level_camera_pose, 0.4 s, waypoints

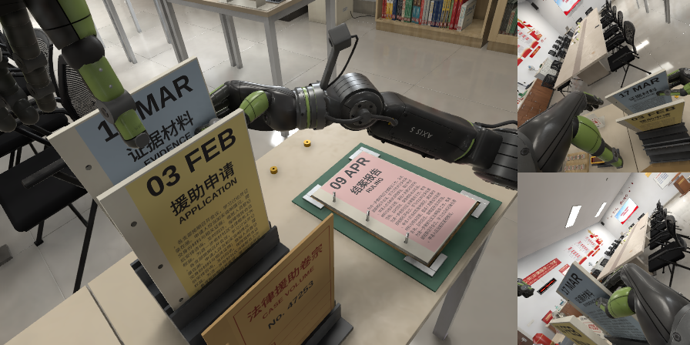R -120 252 383, -74 0 -68, -67 -14 73, 1, tips 16 39 124, 20 56 126, 4 54 125, -12 52 122, -28 51 110. L -151 117 218, 0 100 0, 84 0 -54, 96, tips 15 12 123, 21 -106 124, 4 -106 125, -13 -107 122, -28 -104 102. Camera 567, -11 66 74, 99 16 0
R470563346426500432433486573001t500500500i500500500m500500500r500500500l500500500 L462529305500600500584500446096t500500500i500500500m500500500r500500500l500500500

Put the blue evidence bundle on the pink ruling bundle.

R471553347427500432433486573000t503538478i499477489m501489494r501494498
